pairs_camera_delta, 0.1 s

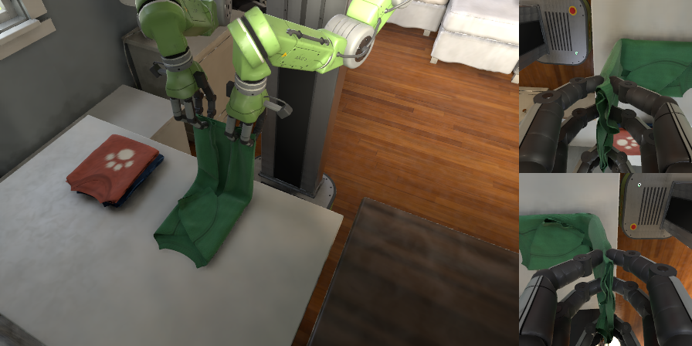R -141 -125 789, 15 65 74, 45 -71 54, 0, tips 18 -8 144, 18 7 145, -18 9 145, -18 -7 144. L -33 -83 755, -10 56 83, -46 71 -53, 0, tips 18 8 145, 18 -8 145, -18 -10 146, -18 7 144. Base. Camera 1490, 0 -65 -76

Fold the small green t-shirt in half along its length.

R: position x=-6 y=+14 z=-5 rotation rx=+0.5 ry=+0.3 rz=+0.4 thumb thumb_x=+0 thumb_y=+20 thumb_z=-11 index index_x=+0 index_y=-29 index_z=-18 middle middle_x=+0 middle_y=-30 middle_z=-18 ring ring_x=+0 ring_y=+29 ring_z=-17 | L: position x=-6 y=+14 z=-5 rotation rx=+0.5 ry=+0.0 rz=+0.0 grip=-1 thumb thumb_x=+0 thumb_y=-21 thumb_z=-12 index index_x=+0 index_y=+30 index_z=-18 middle middle_x=+0 middle_y=+31 middle_z=-19 ring ring_x=+0 ring_y=-28 ring_z=-17 | base forward=+0 left=+0 turn_left=+0.0
